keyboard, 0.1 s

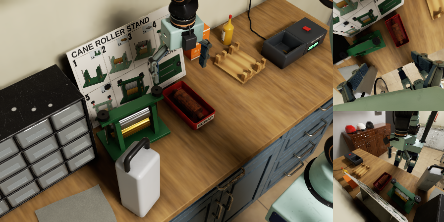R 47 772 772, 0 100 0, 90 0 44, 138. Base. Camera 1876, 1 77 63, 100 -1 0

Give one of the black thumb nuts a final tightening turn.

> d13 r7 s8 q2
